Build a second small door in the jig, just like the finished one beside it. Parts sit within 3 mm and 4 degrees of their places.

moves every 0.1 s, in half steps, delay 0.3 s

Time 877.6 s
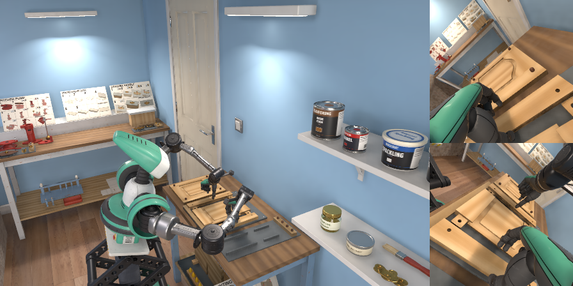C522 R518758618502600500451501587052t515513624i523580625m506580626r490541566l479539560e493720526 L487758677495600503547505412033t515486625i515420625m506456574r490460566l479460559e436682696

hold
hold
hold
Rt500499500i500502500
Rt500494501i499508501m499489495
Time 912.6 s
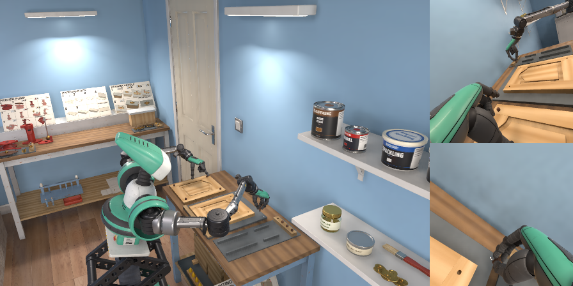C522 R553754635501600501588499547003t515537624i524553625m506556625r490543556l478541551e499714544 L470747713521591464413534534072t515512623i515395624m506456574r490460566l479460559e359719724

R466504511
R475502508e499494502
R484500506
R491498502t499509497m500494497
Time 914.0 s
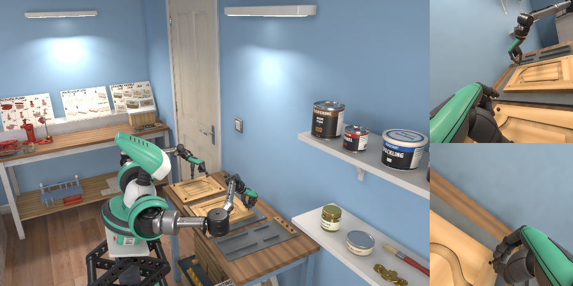C522 R539756641500600500588500547003t515537624i524553625m506556625r490543556l478541551e499714545 L470747713521591464413534534072t515512623i515395624m506456574r490460566l479460559e359718724

R498506501
hold
R500500500
hold
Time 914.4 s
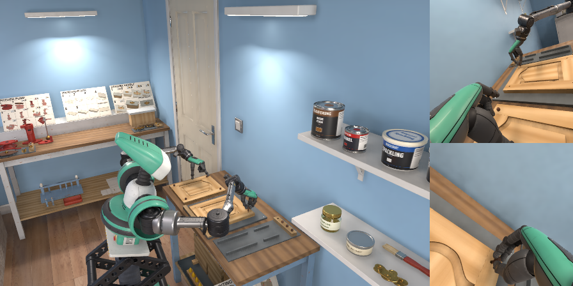C522 R539757641500600500588500547003t515537624i524553625m506556625r490543556l478541551e499714545 L470747713521591464413534534072t515512623i515395624m506456574r490460566l479460559e359718724

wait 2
R500500500
R500502500
R501504498
R501506498
R500506500
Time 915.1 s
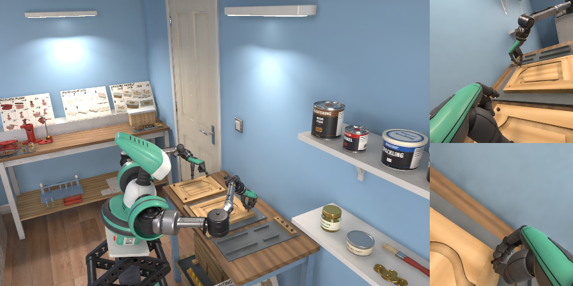C522 R539758641500600500588500547003t515537624i524553625m506556625r490543556l478541551e499715545 L470747713521591464413534534072t515512623i515395624m506456574r490460566l479460559e359718724

R498504499
R498504499
R500504500t498508498i498496498m500493497
R500506500
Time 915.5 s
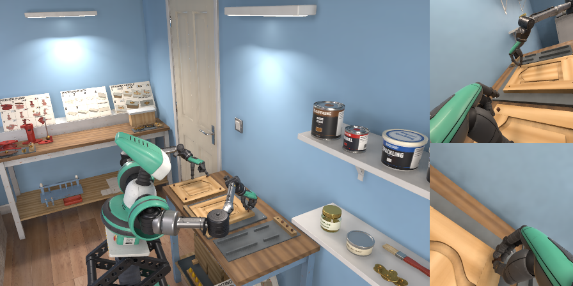C522 R539759641500600500588500547003t515537624i524553625m506556625r490543556l478541551e499715545 L470747713521591464413534534072t515512623i515395624m506456574r490460566l479460559e359718724

R498506499
R498508499t500510497i499497499
R500500500
hold
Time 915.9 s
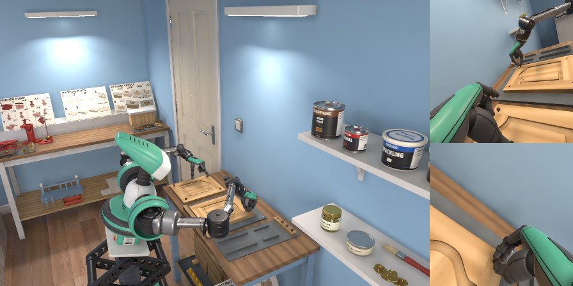C522 R539760641500600500588500547003t514536624i523553625m506556625r490543556l478541551e499716545 L470747713521591464413534534072t515512623i515395624m506456574r490460566l479460559e359718724

hold
hold
hold
hold
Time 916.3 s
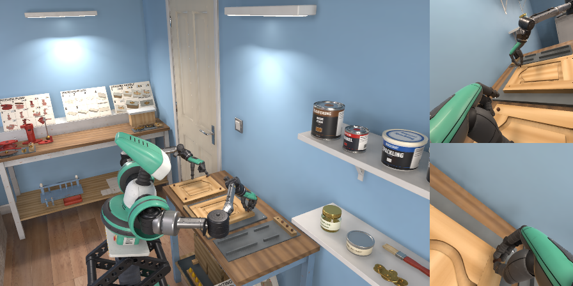C522 R539760641500600500588500547004t514536624i523553625m506556625r490543556l478541551e499716545 L470747713521591464413534534072t515512623i515395624m506456574r490460566l479460559e359718724

hold
R500500500
R500504500
R500506500
R500508500
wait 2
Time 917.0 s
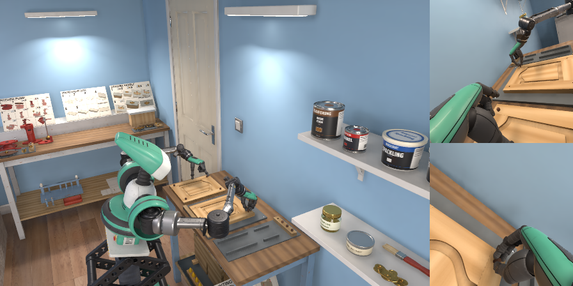C522 R539760641500600501588499547004t514536624i523553625m506556625r490543556l478541551e499716545 L470747713521591464413534534072t515512623i515395624m506456574r490460566l479460559e359718724

R500504500
R498506499
hold
Rt502510497i500498499
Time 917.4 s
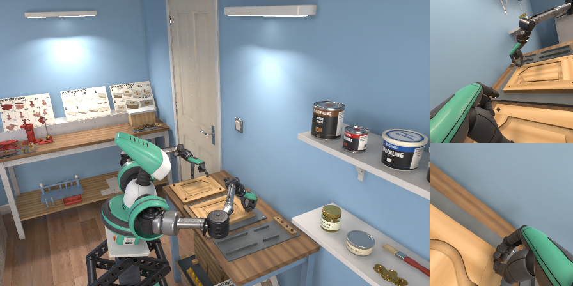C522 R539761641500600500588500547004t514536624i523553625m506556625r490543556l478541551e499716545 L470747713521591464413534534072t515512623i515395624m506456574r490460566l479460559e359718724

R501506498
hold
R500506500
hold
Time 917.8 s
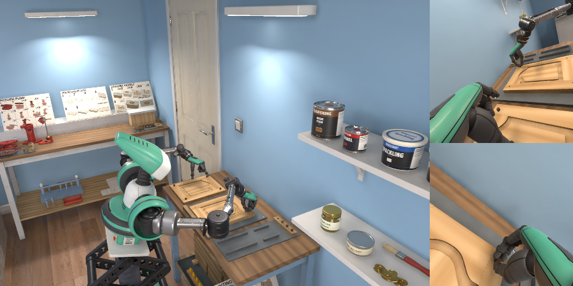C522 R539761641500600501588499547004t514536624i523553625m506556625r490543556l478541551e499716545 L470747713521591464413534534072t515512623i515395624m506456574r490460566l479460559e359718724

hold
Rt500511496i499496499m499492496
R498508499t501515495i498495498m499490495
R500510500t501516495i498494498
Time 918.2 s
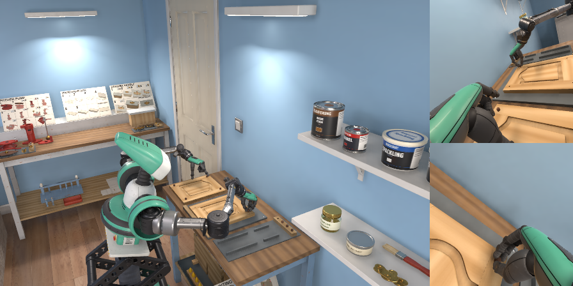C522 R539761641500600501588499547003t515536624i524553625m506556625r490543556l478541551e499717545 L470747713521591464413534534072t515512623i515395624m506456574r490460566l479460559e359718724

R501512498
hold
R501514498
hold
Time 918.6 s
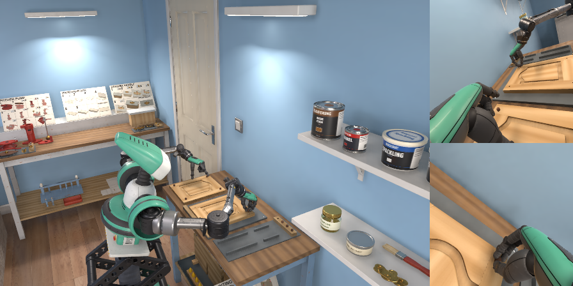C522 R539761641501600501588499547003t515537624i523553625m506556625r490543556l478541551e499717545 L470747713521591464413534534072t515512623i515395624m506456574r490460566l479460559e359718724

R501514498
hold
R500516500
hold
hold
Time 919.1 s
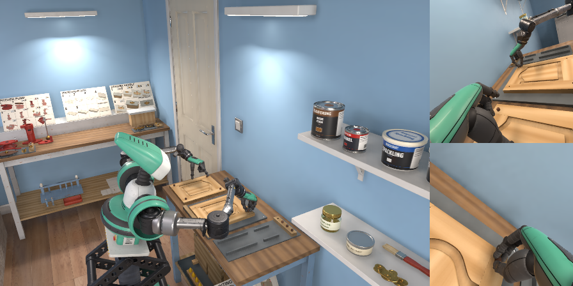C522 R539762641501600501588499547002t515537624i523553625m506556625r490543556l478541551e499717545 L470747713521591464413534534072t515512623i515395624m506456574r490460566l479460559e359718724

hold
R501516498
Rt500515494
hold
hold
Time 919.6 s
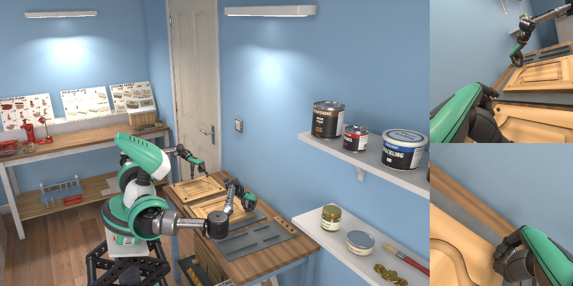C522 R539762641501600501588499547002t515537624i523553625m505556625r490543556l478541551e499717545 L470747713521591464413534534072t515512623i515395624m506456574r490460566l479460559e359718724

hold
R499514498t499512496i499496498m500492497
R499512498t500505499i500498500m500497499
R501508498t500499500i500501500m500501500
R501502498t500499500i500501500
R500496500t500498500i500502500m500502500
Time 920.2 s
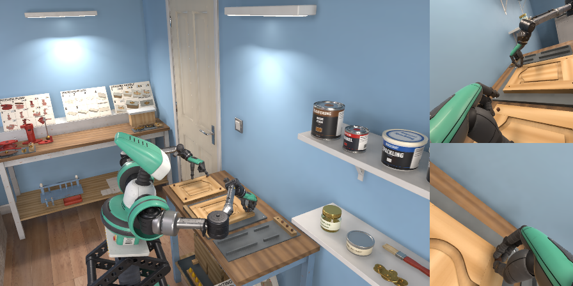C522 R539762641501600501588499547002t515537624i523553625m505556625r490543556l478541551e499717545 L470747713521591464413534534072t515512623i515395624m506456574r490460566l479460559e359718724

R502488501t500498500i500503500m500503500
R506484502
R507486504m500501500
Ri500503500m500501500r500498503l501498502
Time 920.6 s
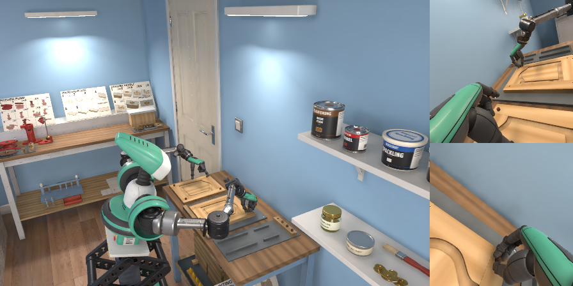C522 R539762641500600500588500547006t515535624i524555625m505557625r490543556l478541551e499717545 L470747713521591464413534534072t515512623i515395624m506456574r490460566l479460559e359718724

Ri500503500r500498506l500498505
Ri500503500m501501500r500498506l500499504
Rr500500503l500500503
R500498500t500502500i500498500m501499500r500500505l501500505
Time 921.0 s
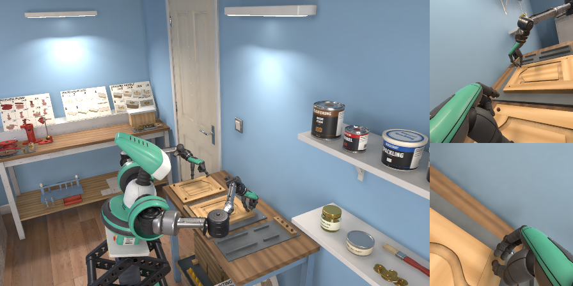C522 R540760642500600500588500547010t515533624i524558625m505559625r490542557l479541551e499716546 L470747713521591464413534534072t515512623i515395624m506456574r490460566l479460559e359718724

R500496500t500504500i500496500m500496500
R502492501i500496500
Rt500504500i500495500m500496500
Rt500504500i500495500m500496500
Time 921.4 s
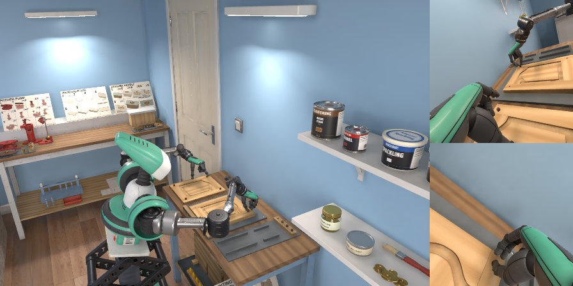C522 R540760642500600500588500547012t515534624i524560625m506560625r490540563l479539557e499716546 L470747713521591464413534534072t515512623i515395624m506456574r490460566l479460559e359718724

Ri500495500m500496500
Rt500504500i500496500m500496500
Rt500504500m500497500
Rt500504499i499497499r500500499l500500499
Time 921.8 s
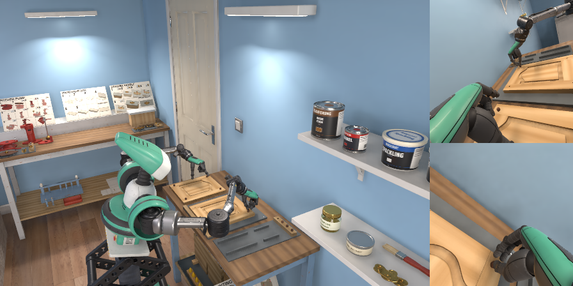C522 R541758642500600500588500547001t515539624i524554625m506555625r490540566l479539560e499716546 L470747713521591464413534534072t515512623i515395624m506456574r490460566l479460559e359718724

Rt501513495i498493497m499494497r500500497l500500497
R500504500t502520491i497489495m499491495
R500510500t502520491m499491495r500500497l500500497
R498514499r500500497l501500498
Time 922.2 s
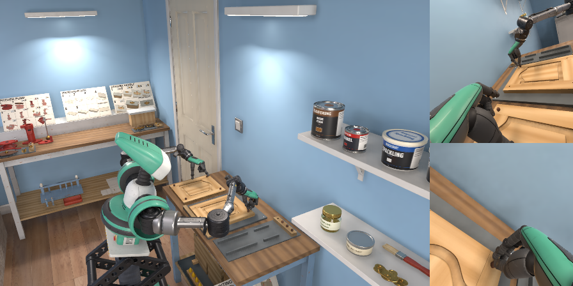C522 R541759642500600500588500547000t515541625i524551626m506552625r490540566l479539560e499716546 L470747713521591464413534534072t515512623i515395624m506456574r490460566l479460559e359718724

R500518500r500500497l501501498
R501520498r500500497l500501498
R502522499r500500497l500500498
R502522499r500501497l500500498
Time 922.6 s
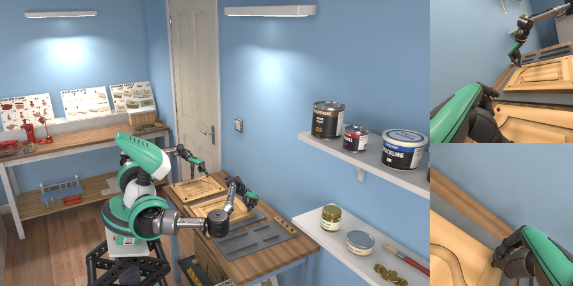C522 R540759642501600501588499547000t515545623i524550625m506550624r490540562l479539556e499716546 L470747713521591464413534534072t515512623i515395624m506456574r490460566l479460559e359718724

R501520498r500501497l500501498
R501522498l500501498
R502524499r500501498
R502526499l500501499
